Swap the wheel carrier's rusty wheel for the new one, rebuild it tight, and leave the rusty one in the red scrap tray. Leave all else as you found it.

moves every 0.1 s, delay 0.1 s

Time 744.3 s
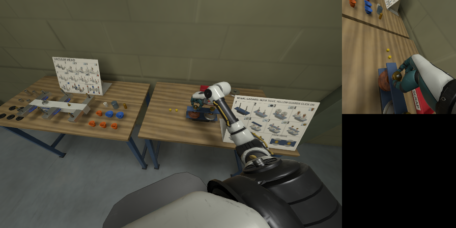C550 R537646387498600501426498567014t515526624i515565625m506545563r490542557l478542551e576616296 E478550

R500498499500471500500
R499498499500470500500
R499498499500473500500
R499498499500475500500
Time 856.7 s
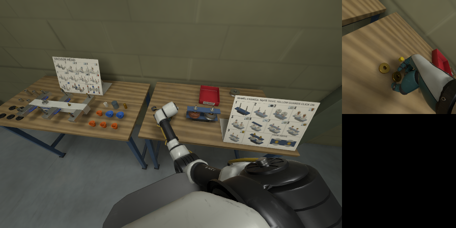C550 R495674387500600500511500599027t515517624i515574626m507545564r490543557l478541551e514629286 E478550

Rm499500505r500501504l500499504
Rl501499504
Rr500501503l500501503
Rr500500502l500500502
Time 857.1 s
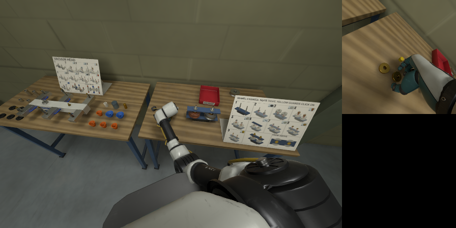C550 R495674387500600500511500599029t516516624i515578626m506543573r490541562l478539557e514629286 E478550

Rm500500501l500500501
Rr500499501
Rr500499501
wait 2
R500492498t500488500i500511499
R500486498t500483500i500516499
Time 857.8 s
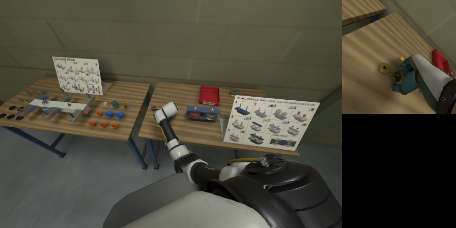C550 R495674387500600500511500599030t516516624i515578626m506543574r490540566l479539560e514629286 E478550

R499483498i500514500
R500482499i500507500
R502476500
R505469501
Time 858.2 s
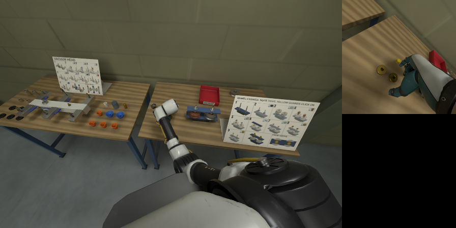C550 R495668387500600500511500599054t516500624i515594625m506543574r490540566l479539560e514629286 E478550

R506465501
R507466500
R513469499500500500500
R521473498
